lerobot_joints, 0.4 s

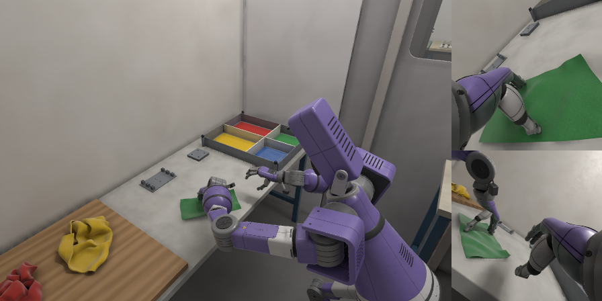R joints 46 47 -29 135 -3 -55 52, 538 -155 894, 63 11 -77, 75 13 64, 65, tips 15 7 124, 21 87 126, 4 87 125, -13 88 121. L joints 110 21 -86 71 57 -53 36, 677 22 814, 2 0 -100, -93 37 -2, 96, tips 16 8 123, 21 -106 124, 4 -106 125, -13 -107 122. Torso joints 334. Base. Camera -26 795 1760, 52 -68 -52, -80 -60 -2
{"right_j1.pos": 46.0, "right_j2.pos": 47.5, "right_j3.pos": -28.8, "right_j4.pos": 135.0, "right_j5.pos": -3.2, "right_j6.pos": -55.1, "right_j7.pos": 52.2, "right_grip.pos": 68, "right_thumb_x.pos": 14.8, "right_thumb_y.pos": 6.7, "right_thumb_z.pos": 124.4, "right_index_x.pos": 21.1, "right_index_y.pos": 87.2, "right_index_z.pos": 125.5, "right_middle_x.pos": 3.5, "right_middle_y.pos": 87.1, "right_middle_z.pos": 125.4, "right_ring_x.pos": -12.6, "right_ring_y.pos": 87.8, "right_ring_z.pos": 121.5, "left_j1.pos": 110.0, "left_j2.pos": 21.0, "left_j3.pos": -85.7, "left_j4.pos": 71.3, "left_j5.pos": 57.2, "left_j6.pos": -53.5, "left_j7.pos": 36.4, "left_grip.pos": 100, "left_thumb_x.pos": 15.6, "left_thumb_y.pos": 7.6, "left_thumb_z.pos": 123.1, "left_index_x.pos": 21.0, "left_index_y.pos": -105.8, "left_index_z.pos": 124.2, "left_middle_x.pos": 4.0, "left_middle_y.pos": -106.5, "left_middle_z.pos": 125.2, "left_ring_x.pos": -12.8, "left_ring_y.pos": -106.9, "left_ring_z.pos": 121.9, "t1.pos": 333.9, "forward.pos": 0.0, "left.pos": 0.0, "turn_left.pos": 0.0}

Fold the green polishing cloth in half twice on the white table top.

{"right_j1.pos": 46.1, "right_j2.pos": 47.4, "right_j3.pos": -28.9, "right_j4.pos": 135.0, "right_j5.pos": -3.2, "right_j6.pos": -55.2, "right_j7.pos": 52.2, "right_grip.pos": 68, "right_thumb_x.pos": 14.8, "right_thumb_y.pos": 6.7, "right_thumb_z.pos": 124.4, "right_index_x.pos": 21.0, "right_index_y.pos": 87.2, "right_index_z.pos": 125.5, "right_middle_x.pos": 3.6, "right_middle_y.pos": 87.0, "right_middle_z.pos": 125.4, "right_ring_x.pos": -12.6, "right_ring_y.pos": 87.8, "right_ring_z.pos": 121.5, "left_j1.pos": 108.9, "left_j2.pos": 23.4, "left_j3.pos": -83.9, "left_j4.pos": 71.3, "left_j5.pos": 68.6, "left_j6.pos": -49.5, "left_j7.pos": 15.0, "left_grip.pos": 100, "left_thumb_x.pos": 15.6, "left_thumb_y.pos": 10.6, "left_thumb_z.pos": 123.1, "left_index_x.pos": 20.9, "left_index_y.pos": -105.3, "left_index_z.pos": 123.8, "left_middle_x.pos": 4.7, "left_middle_y.pos": -104.1, "left_middle_z.pos": 125.4, "left_ring_x.pos": -12.8, "left_ring_y.pos": -106.9, "left_ring_z.pos": 122.0, "t1.pos": 333.9, "forward.pos": 0.1, "left.pos": 0.0, "turn_left.pos": 0.0}
